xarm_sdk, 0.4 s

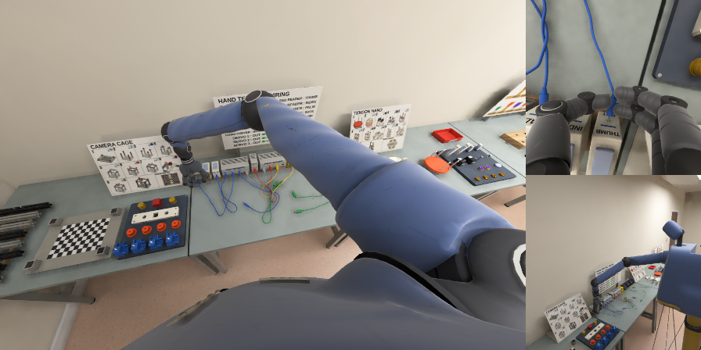R 780 230 40, -9 0 -100, -14 99 1, 2, tips 0 -14 158, 15 10 160, -15 11 160. Base. Head -12 52. Camera 133 -16 876, 60 -13 -79, -21 -98 0
arm.set_servo_cartesian([780.4, 230.0, 40.1, 179.2, -5.0, -172.2])
arm.set_gripper_position(11)
arm.move_thumb(0.0, -14.1, 158.3)
arm.move_index(15.2, 10.0, 160.0)
arm.move_middle(-15.2, 10.8, 160.1)
base.move(0.0, 0.0, 0.0)
head.move(-11.9, 52.0)

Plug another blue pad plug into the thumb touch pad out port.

arm.set_servo_cartesian([785.3, 229.6, 40.7, 179.2, -4.9, -172.2])
arm.set_gripper_position(0)
arm.move_thumb(0.0, -9.1, 155.3)
arm.move_index(15.2, 5.0, 156.0)
arm.move_middle(-15.2, 6.8, 158.6)
